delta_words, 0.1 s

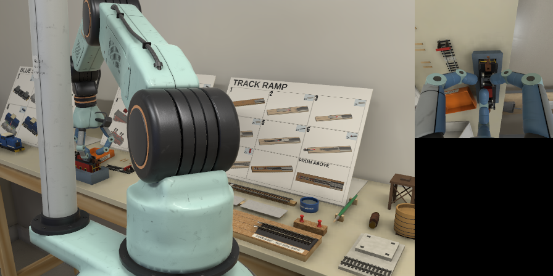R -344 383 1109, -1 100 0, -93 0 -37, 25, tips 0 -21 132, 19 10 132, -17 10 132. Base. Camera 451, -1 29 96, 100 2 0

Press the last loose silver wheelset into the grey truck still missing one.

R down 4 tipaway 0 open 1t500500500i500500500m499501501 B500500500
